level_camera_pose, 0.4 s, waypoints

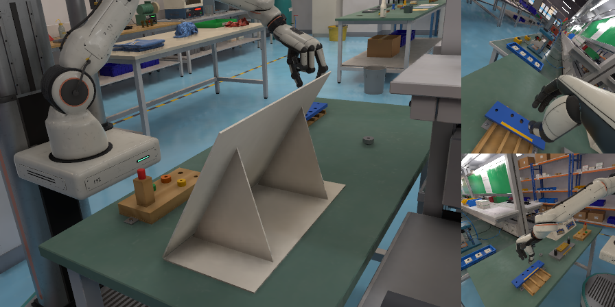R 229 334 1415, 6 100 -4, 83 -7 -55, 32, tips 21 39 176, 33 93 177, 9 93 178, -14 57 94, -30 55 84. Base. Camera 465, -3 37 93, 100 7 0
R557584604506600496583493445032t500500500i500500500m500500500r500500500l500500500 B500500500

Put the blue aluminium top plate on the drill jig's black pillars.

R557598604506600496583493445032r500500499l500501500
